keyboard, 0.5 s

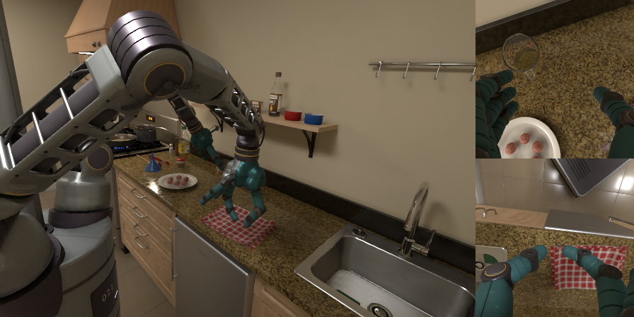R 45 489 810, -1 100 1, -79 -1 61, 30, tips 0 -30 232, 37 164 207, 0 28 234, -37 164 206. L -112 489 1465, 43 84 33, 47 10 -88, 163, tips 0 97 232, 37 -94 235, 0 -94 235, -37 -95 235. Camera 669, 2 31 95, 100 -7 0

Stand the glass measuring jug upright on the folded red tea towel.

R> d29 r9 s43 L> a7 r3 w25 i1 q7 l6 z2
